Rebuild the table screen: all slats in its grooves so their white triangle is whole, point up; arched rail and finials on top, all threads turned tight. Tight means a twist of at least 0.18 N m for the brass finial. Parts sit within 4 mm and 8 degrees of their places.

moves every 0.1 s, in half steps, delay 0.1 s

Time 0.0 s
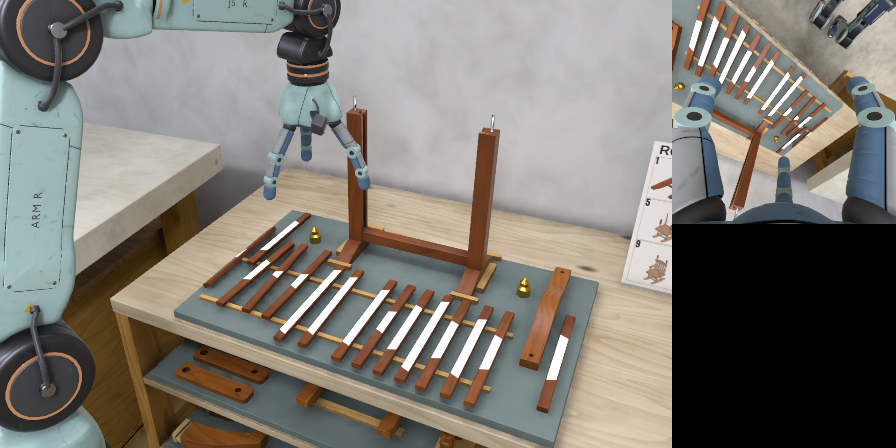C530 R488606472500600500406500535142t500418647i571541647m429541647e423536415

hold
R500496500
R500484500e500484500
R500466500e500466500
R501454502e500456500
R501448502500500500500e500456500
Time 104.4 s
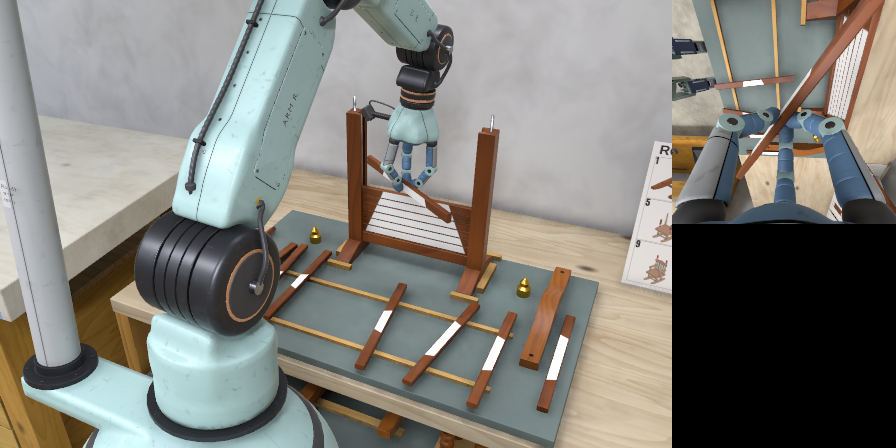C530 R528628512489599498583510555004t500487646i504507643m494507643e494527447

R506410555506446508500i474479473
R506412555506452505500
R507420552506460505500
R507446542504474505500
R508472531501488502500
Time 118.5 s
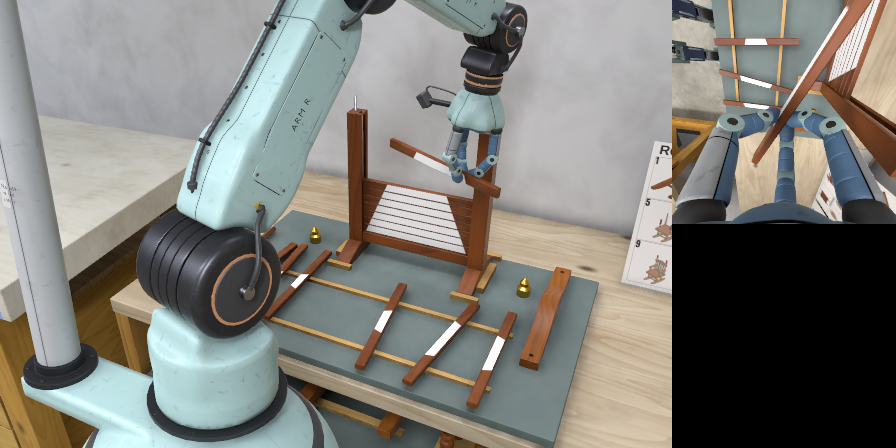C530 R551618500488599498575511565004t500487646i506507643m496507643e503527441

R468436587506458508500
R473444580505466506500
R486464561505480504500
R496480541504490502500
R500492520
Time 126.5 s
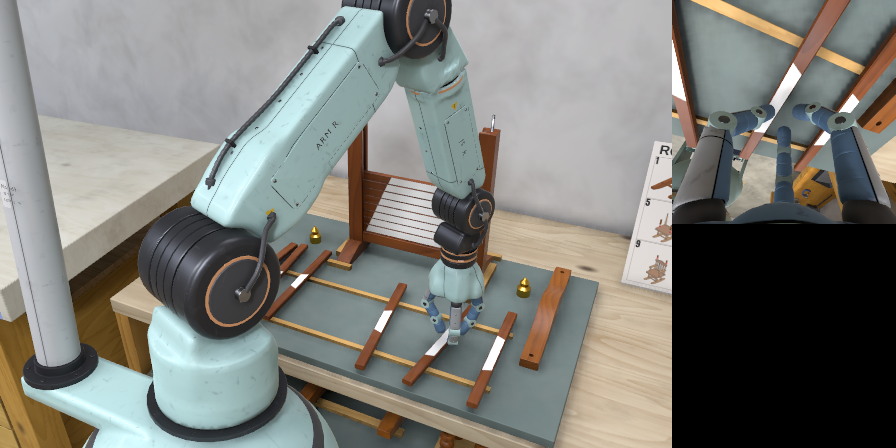C530 R546682468500600500579500439024t500480646i517510646m483510646e517541446

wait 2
R500510500500500497500
R500518500
R500520500
R500514500
R498508501
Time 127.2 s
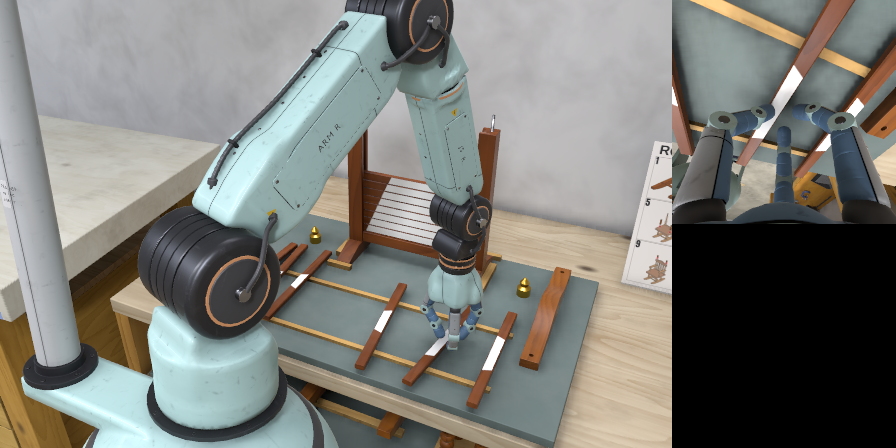C530 R546685468501600500580499439024t500480646i517510646m483510646e518543447

hold
R497504502t500499501
R492504506
R490506507t500497502
R490508507
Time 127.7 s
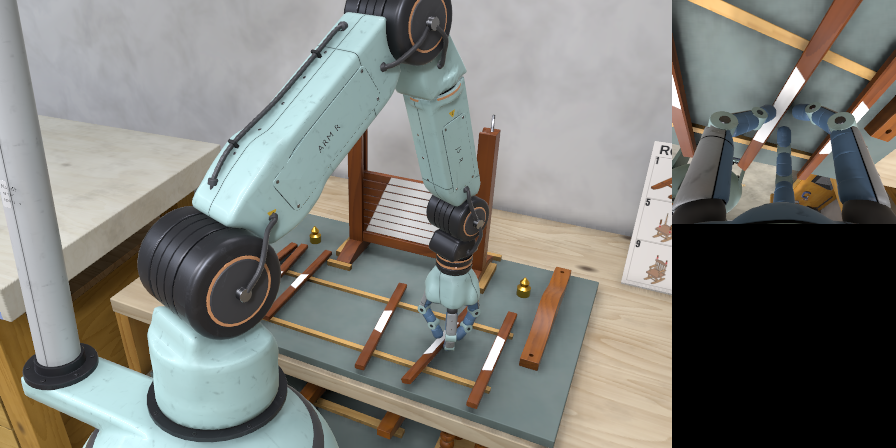C530 R544686469501600500579500439023t500480646i517510646m483510646e517544448

R489508508
R490506507
R492504506
R495502504t500501499
hold
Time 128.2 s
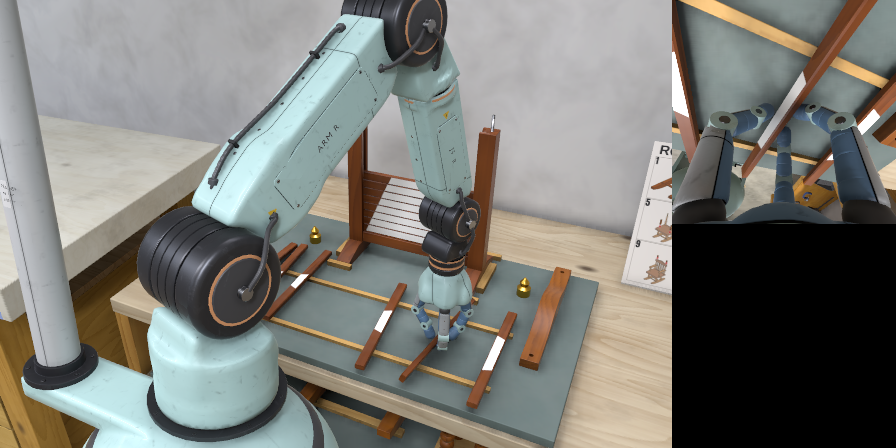C530 R542687471501600500579499439025t500478647i517510646m483510646e517545450

hold
Rt500505500i496498500m503498500
hold
Rt500505500i496497500m504498500
Rt500505500i496497500m504498500
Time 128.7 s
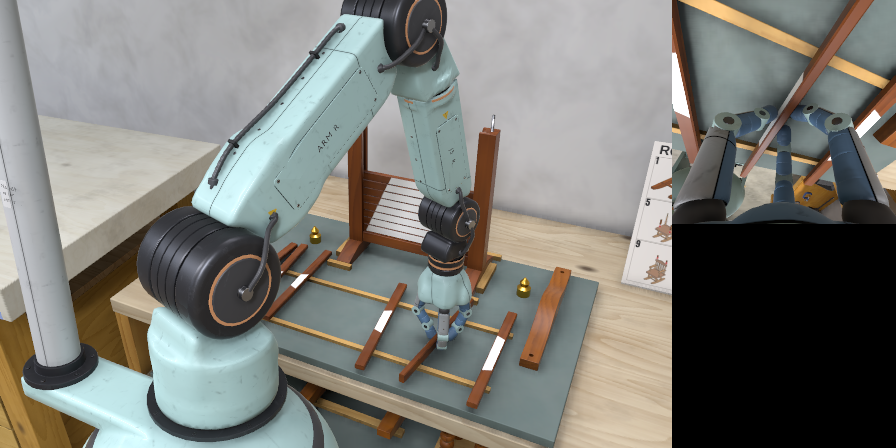C530 R542687471501600500579499439017t500483647i514508647m485509646e517545450

Rt500501500i498499500m504498500
Ri500500499m504497500
Rt500502499i498498499m501499499
Rt500515493i484490490m514491490
Rt500526485i471483478m527483478
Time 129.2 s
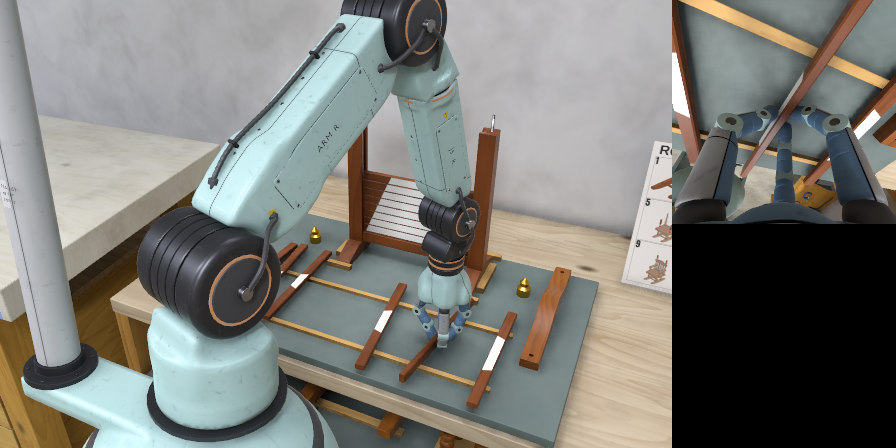C530 R542687471501600500579499439009t500485647i510507645m491507645e517545450

Rt500533477i466479468m532479469
Ri472480473m527480473
Rt500531479i471480471m528480472
Rt500530479
hold
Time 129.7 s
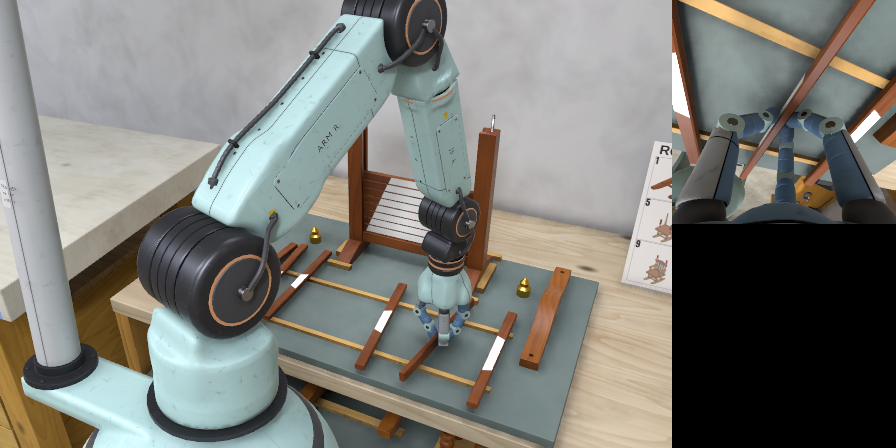C530 R542687471501600500579499439004t500487646i505507643m495507643e517545450

hold
R498480504
R497458510500498500500
R495432524498486501500
R493414538498474504500
